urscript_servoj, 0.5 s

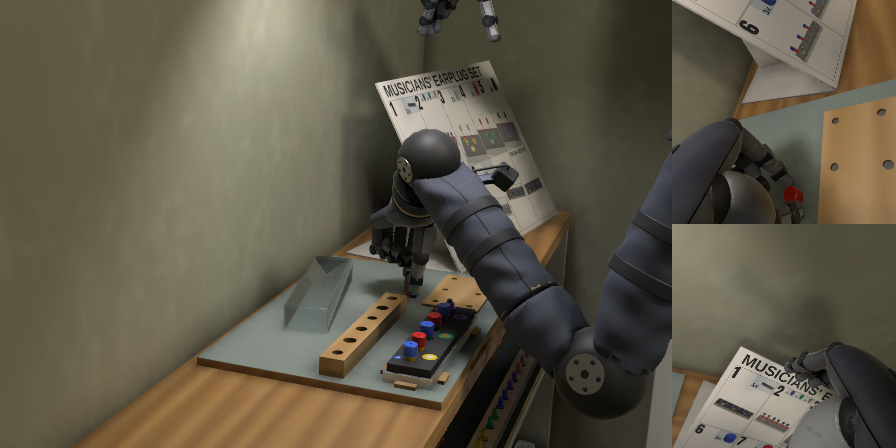R joints 106 9 -75 86 -112 99 -107, 550 46 344, 0 0 -100, 100 0 0, 96, tips 15 -12 123, 21 106 124, 4 106 125, -13 107 122, -28 104 102. L joints 11 17 2 118 -141 92 157, 487 209 26, 4 -3 -100, -79 62 -5, 4, tips 15 -33 125, 16 -60 126, 7 -44 74, -10 -40 66, -21 -39 60. Torso joints 665. Camera -274 1198 446, 65 -71 -27, -74 -68 3
servoj([1.8523, 0.1557, -1.3167, 1.5049, -1.9474, 1.7296, -1.8691]) # right
rq_move(0) # right
set_thumb([0.015, -0.012, 0.123]) # right
set_index([0.021, 0.106, 0.124]) # right
set_middle([0.004, 0.106, 0.125]) # right
set_ring([-0.013, 0.107, 0.122]) # right
set_little([-0.028, 0.104, 0.102]) # right
servoj([0.1996, 0.2891, 0.0274, 2.0523, -2.4564, 1.6060, 2.7354]) # left
rq_move(244) # left
set_thumb([0.015, -0.033, 0.125]) # left
set_index([0.016, -0.060, 0.126]) # left
set_middle([0.007, -0.044, 0.074]) # left
set_ring([-0.010, -0.040, 0.066]) # left
set_little([-0.021, -0.039, 0.060]) # left
set_torso([0.665])

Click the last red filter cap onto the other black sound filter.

rq_move(255) # left
set_thumb([0.016, -0.042, 0.122]) # left
set_index([0.017, -0.051, 0.122]) # left
set_middle([0.007, -0.044, 0.070]) # left
set_ring([-0.010, -0.040, 0.062]) # left
set_little([-0.020, -0.039, 0.057]) # left
